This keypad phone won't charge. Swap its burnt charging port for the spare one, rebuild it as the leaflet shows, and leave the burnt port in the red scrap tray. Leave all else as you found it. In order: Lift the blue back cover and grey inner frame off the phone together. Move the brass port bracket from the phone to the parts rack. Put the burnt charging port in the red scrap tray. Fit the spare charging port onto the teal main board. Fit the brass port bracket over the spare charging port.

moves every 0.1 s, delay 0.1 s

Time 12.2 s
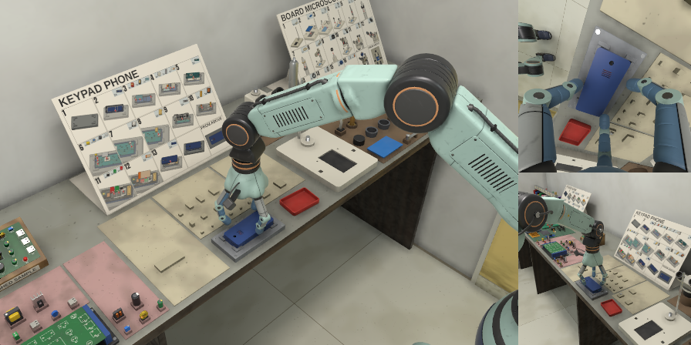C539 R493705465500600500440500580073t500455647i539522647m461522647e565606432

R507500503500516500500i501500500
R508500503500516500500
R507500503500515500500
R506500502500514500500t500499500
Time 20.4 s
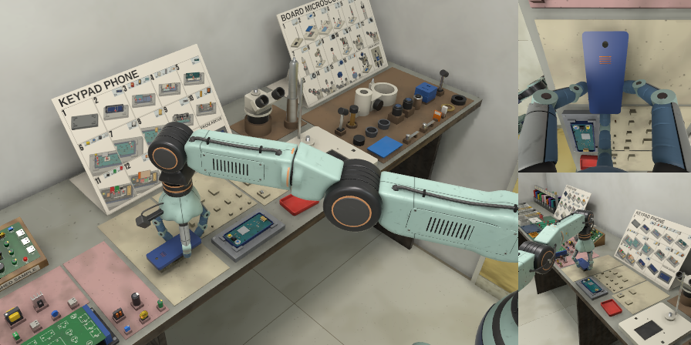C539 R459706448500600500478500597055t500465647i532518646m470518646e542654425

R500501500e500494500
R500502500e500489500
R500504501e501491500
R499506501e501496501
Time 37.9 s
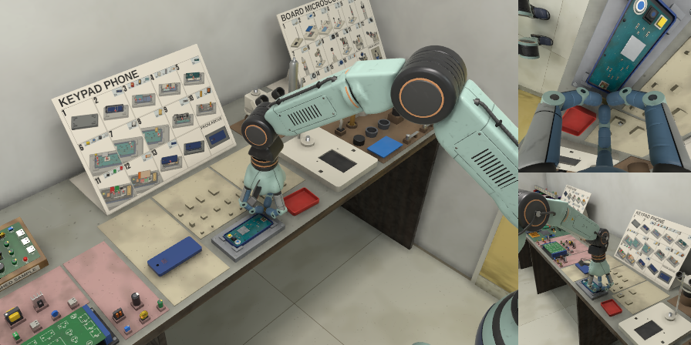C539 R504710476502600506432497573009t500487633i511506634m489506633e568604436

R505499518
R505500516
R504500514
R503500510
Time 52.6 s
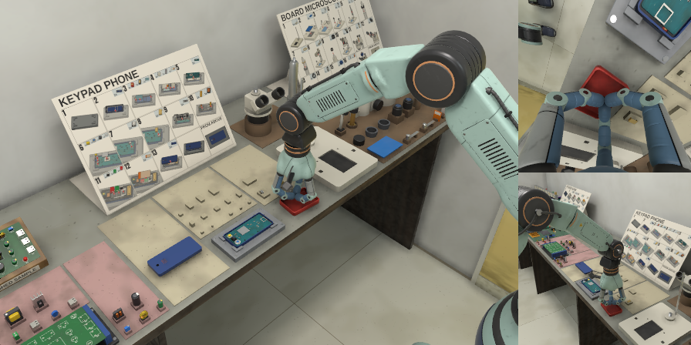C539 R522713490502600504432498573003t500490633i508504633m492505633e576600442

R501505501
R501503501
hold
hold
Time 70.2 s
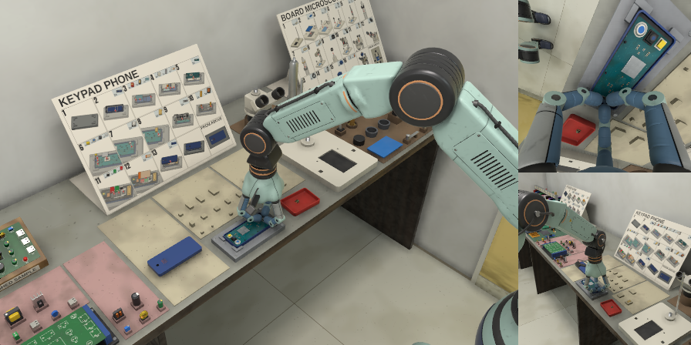C539 R502712470501600504431498573006t500489633i509505633m491505633e567604434

Rt500505499i495497499m505497499
Rt500502498i497498497m503499497
hold
hold
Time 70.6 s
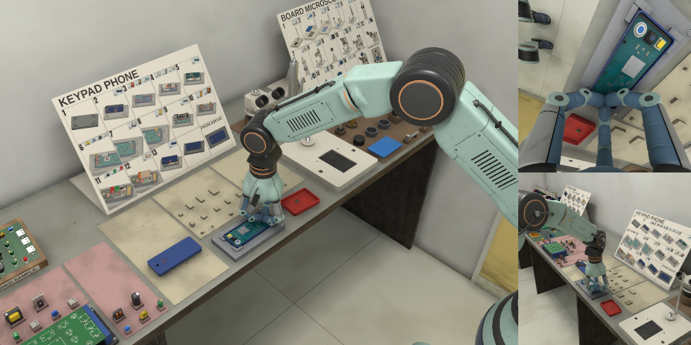C539 R502712470501600504431498573003t500491634i508504634m492505634e567604434

hold
hold
hold
hold
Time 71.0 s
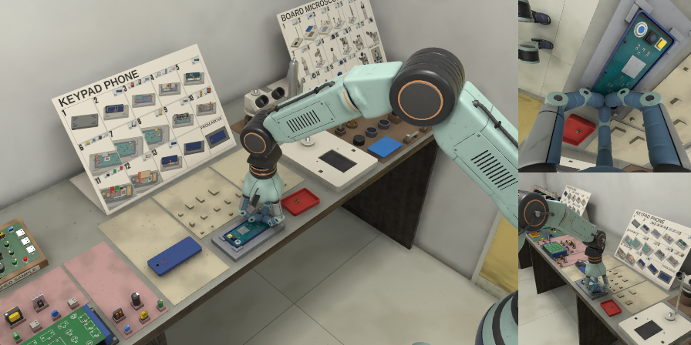C539 R502712470501600504431498573003t500490633i508504633m492505633e567604434

hold
hold
hold
hold
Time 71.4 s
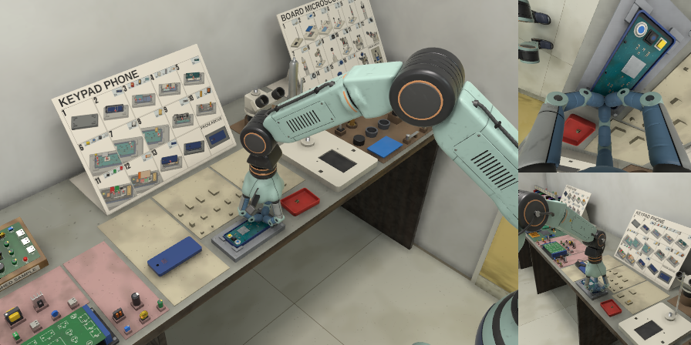C539 R502712470501600504431498573003t500490633i508504633m492505633e567604434

R500499500
hold
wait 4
R500499500
hold
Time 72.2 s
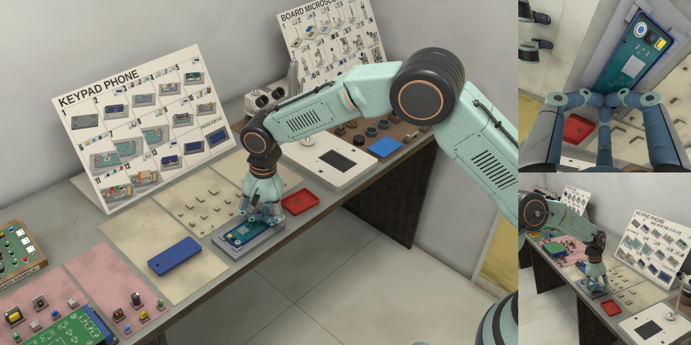C539 R502712470501600504431498573003t500490633i508504633m492505633e567604434

hold
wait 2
R500499500t500503498i495498497m504498497
R500498500
R500496500i495498496m505497497
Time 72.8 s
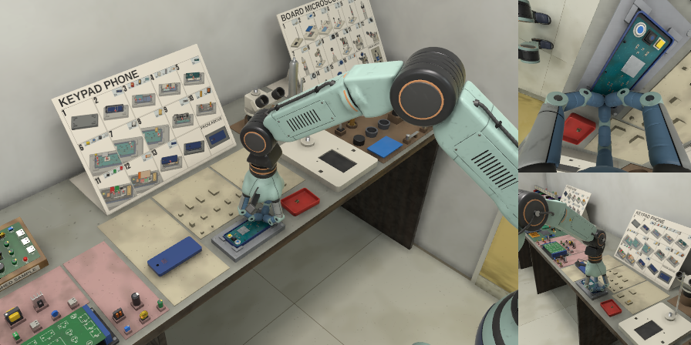C539 R502712470501600504431498573003t500490633i508505633m492505633e568604434

R500495500
R500496500
R499497500
hold
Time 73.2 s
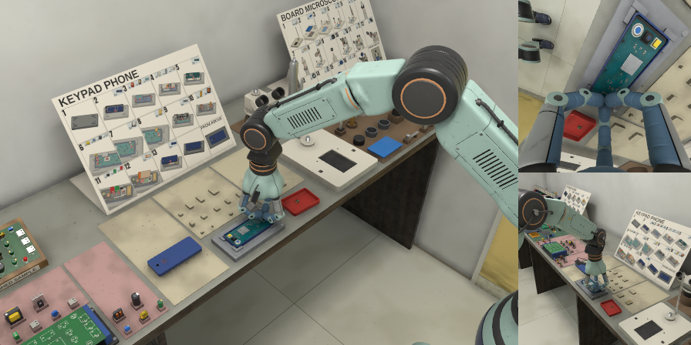C539 R502710470501600504431498573003t500490633i508505633m492505633e568603434

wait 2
R500501500
R500502501
R500503501
R500503500
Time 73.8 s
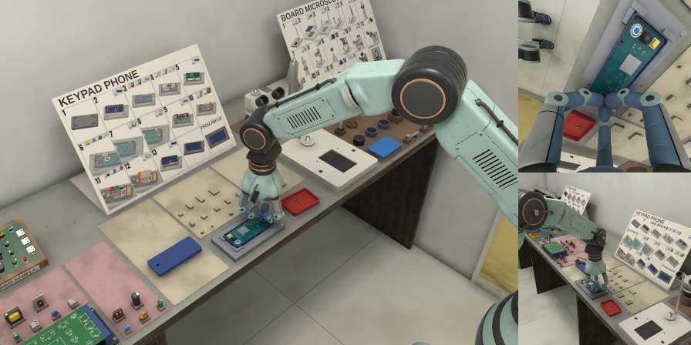C539 R502710471501600504431498573003t500490633i508505633m492505633e568603434

R500503500
R500504500
R500503500
R500502500
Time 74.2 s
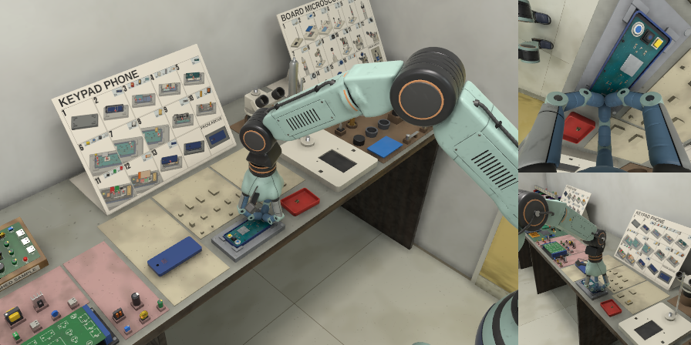C539 R502712471501600504431498573003t500490633i508505633m492505633e568604434

hold
hold
hold
R500500499
R501500499
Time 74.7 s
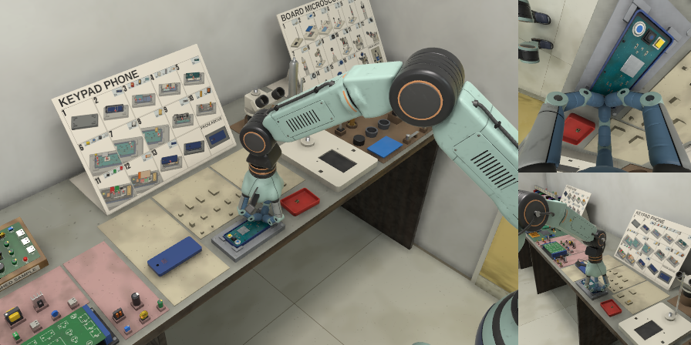C539 R502712471501600504431498573003t500490633i508505633m492505633e567604434

hold
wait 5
R500501500
R500502500
R500502500
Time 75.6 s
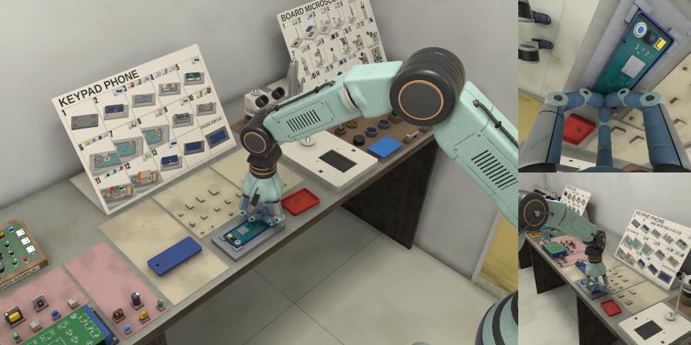C539 R502712470501600504431498573003t500490633i508505633m492505633e567604434

hold
hold
hold
Rt500505497i493496495m508496494
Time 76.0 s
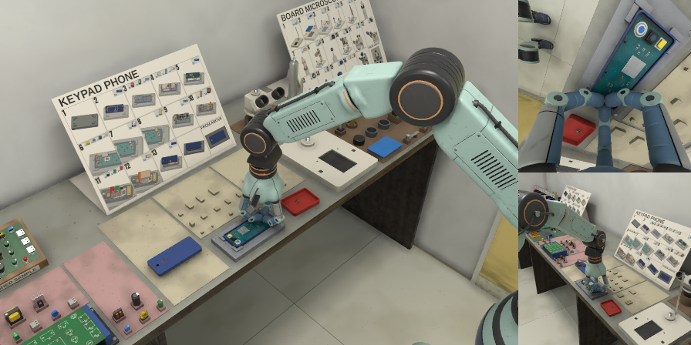C539 R502712470501600504431498573003t500490633i508505633m492505633e567604434

R500502500t500508495i489494492m511494491
R500503500t500508494i488494491m512493490
R500504500
R500505500
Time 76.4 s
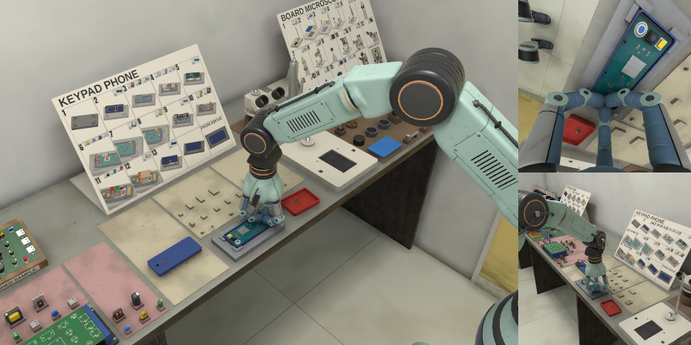C539 R502713470501600504431498573003t500491633i508505633m492505633e567604434

R500506500
hold
R500507500
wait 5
R500506500t500506496i491495494m510495493
R500505500t500505498i493496496m508496495
R500503500t500504498i494497497m506497496
R500502500t500503499i495498498m505498497
R500501500t500502499i496498498
Ri497499498m504498497
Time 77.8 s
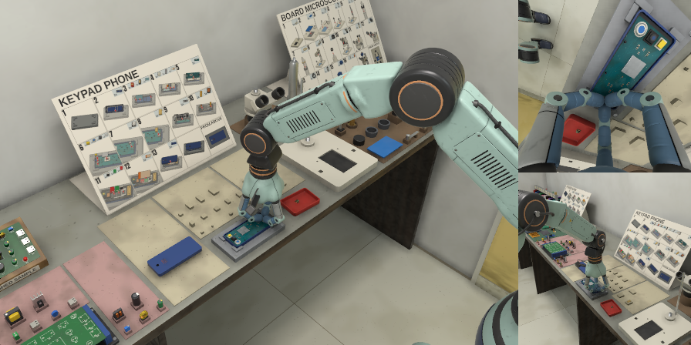C539 R502713470501600504431498573003t500490633i508504633m492505633e567604434

hold
Rm503499498
Rt500501499i498499499
hold
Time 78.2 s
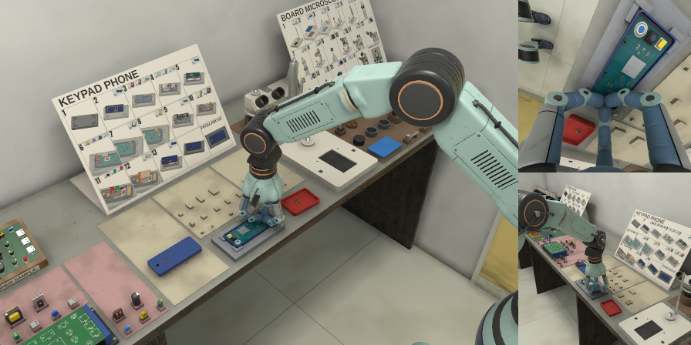C539 R502713470501600504431498573003t500490633i508505633m492505633e567604434

hold
R500500500t500501500
hold
R499500500
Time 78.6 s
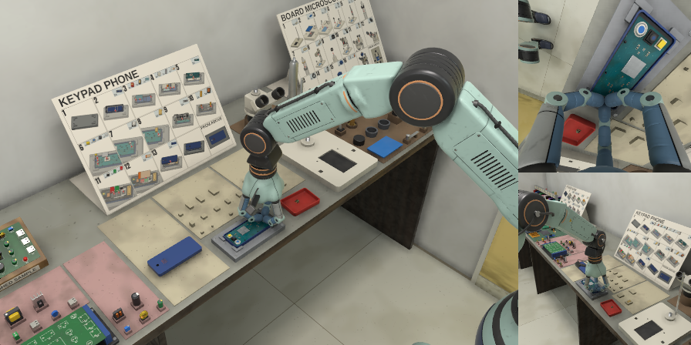C539 R502712470501600504431498573003t500490633i508504633m492505633e567604434

hold
Rm502499499
R500500500
hold
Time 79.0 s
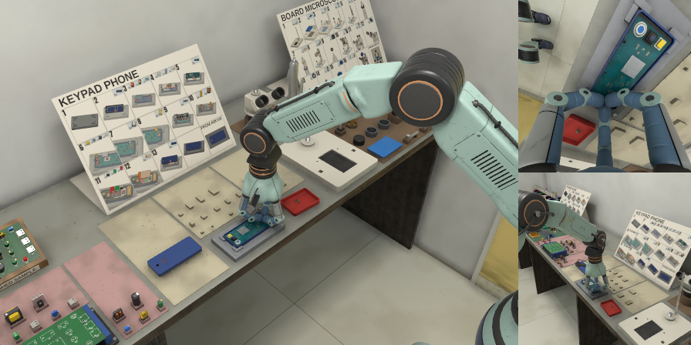C539 R502712470501600504431498573003t500490633i508504633m492505633e567604434

hold
R500499500
hold
hold
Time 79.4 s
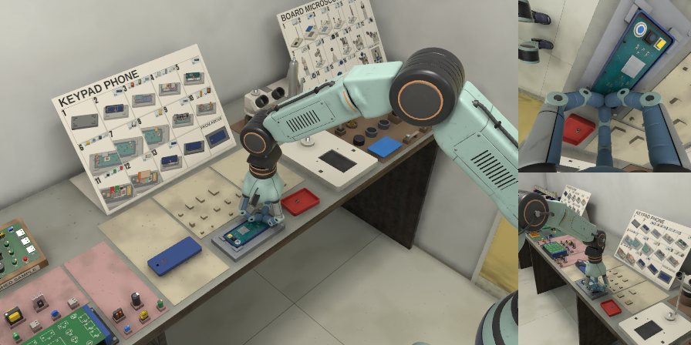C539 R502712470501600504431498573003t500490633i508504633m492505633e567604434

hold
hold
R500499500
hold
R500500500
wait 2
R500499500t500502499m503498498
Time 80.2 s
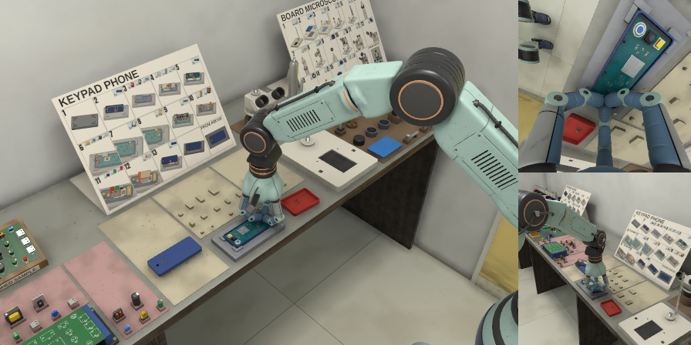C539 R502712470501600504431498573003t500490633i508504633m492505633e567604434

R500498500t500502498i497499498m504498497
R500497499
R500497499
R500497500
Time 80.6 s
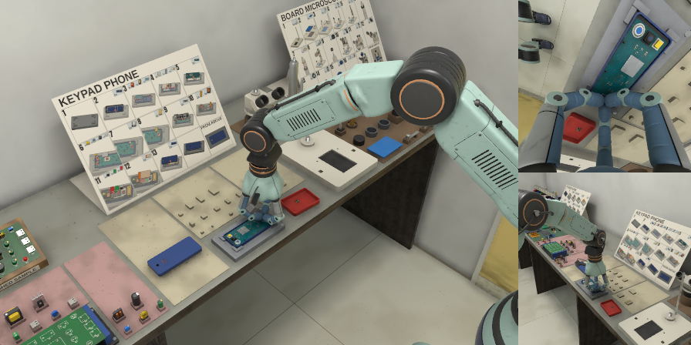C539 R502711470501600504431498573003t500490633i508504633m492505633e568604434

hold
R500499500
hold
hold
hold
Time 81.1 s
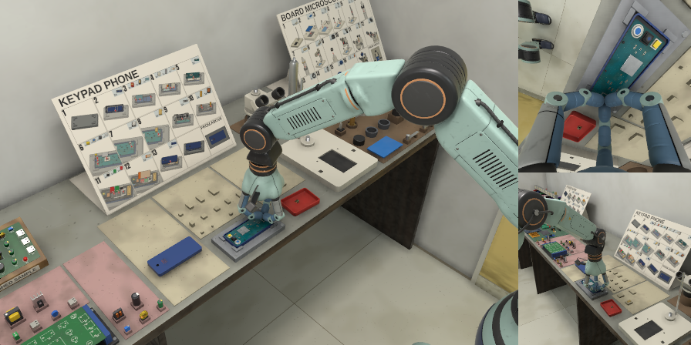C539 R502710470501600504431498573003t500490633i508504633m492505633e568603434

R500501500t500503498i496498497m505497497
R500502500
R500503501
R500504501
R500503500
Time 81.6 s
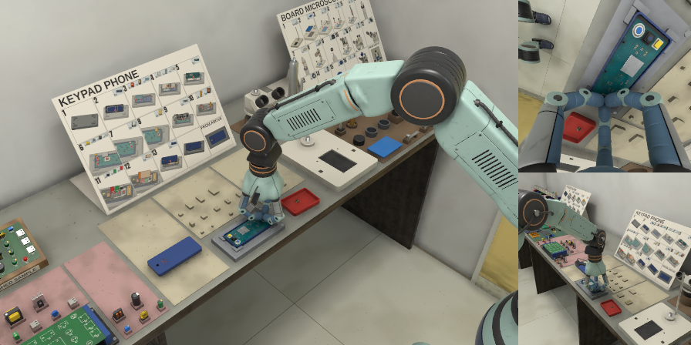C539 R502711470501600504431498573003t500490633i508504633m492505633e568604434

R500502499
hold
R500501500
hold
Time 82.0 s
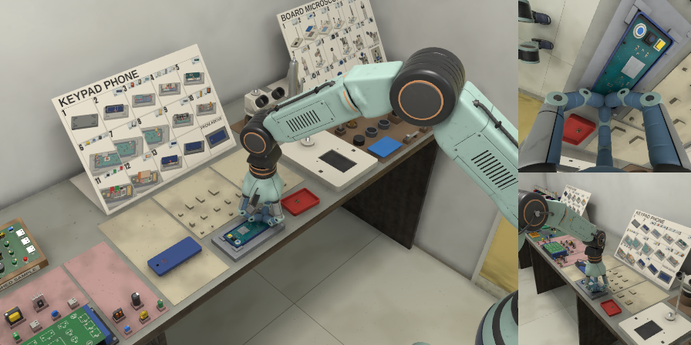C539 R502712470501600504431498573003t500490633i508504633m492505633e567604434

hold
hold
R501500501
hold
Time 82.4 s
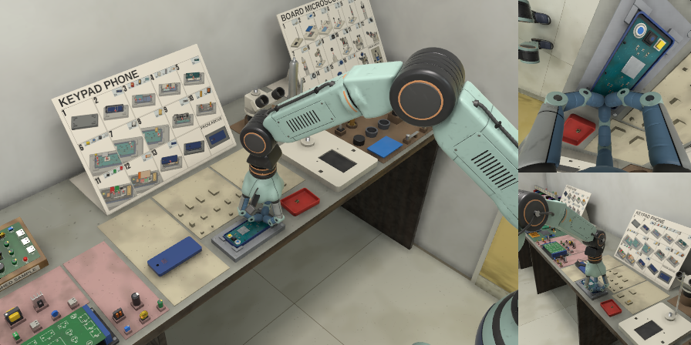C539 R502712470501600504431498573003t500490633i508504633m492505633e567604434

R500500501
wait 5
R500500499
R499500499
hold
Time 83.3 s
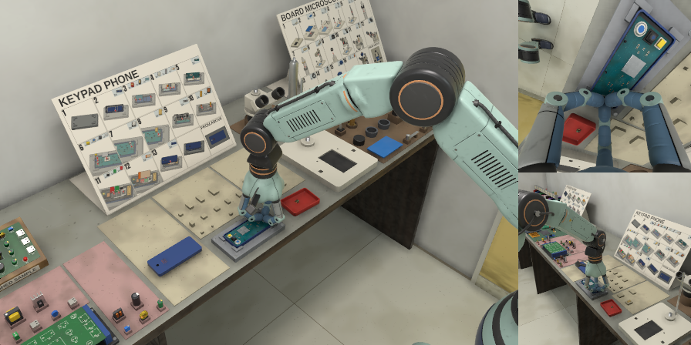C539 R502712470501600504431498573003t500490633i508504633m492505633e568604434

hold
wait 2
R500501501
hold
R500502500
